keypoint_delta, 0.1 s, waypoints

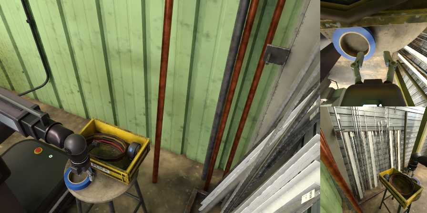R -282 922 581, 1 100 0, 90 -1 -43, 46. Camera 1611, 1 68 73, 100 -1 0

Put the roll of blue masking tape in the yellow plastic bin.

R500537501499500497500500498
